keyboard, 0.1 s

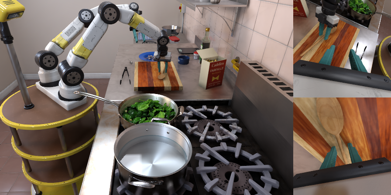R 113 561 1369, 7 94 33, -98 0 20, 35. L -44 382 1489, 21 69 -69, -96 0 -29, 44. Camera 624, 0 50 87, 100 0 0

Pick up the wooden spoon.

R> d1 f2 x35
